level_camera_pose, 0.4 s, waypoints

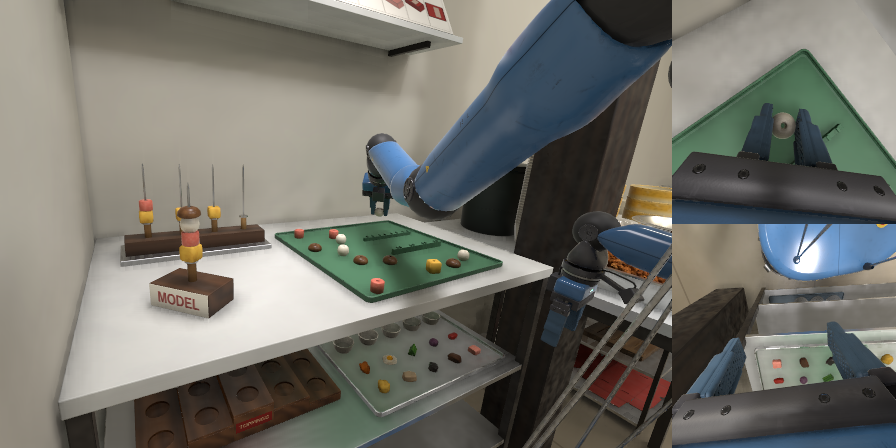R 497 372 637, -5 100 6, -78 0 -62, 94. L 145 214 1001, 13 82 56, 97 0 -23, 27. Camera 1129, 2 26 97, 100 -6 0
R624593409495600506422500438094 L536554500513582556597500477027

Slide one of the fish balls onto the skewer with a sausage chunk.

L507543478502582558600500496022
